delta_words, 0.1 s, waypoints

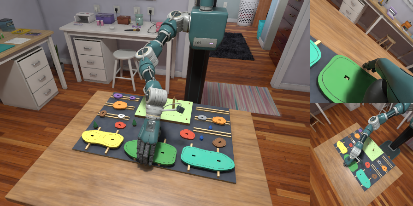R -7 637 520, -1 100 0, -25 0 -97, 96, tips 15 -19 119, 21 111 122, 4 113 121, -13 114 117, -28 110 99. Camera 667, 0 60 80, 100 0 0

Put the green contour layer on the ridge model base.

R down 4t500499500i500504497m500500500r500500500l500501499
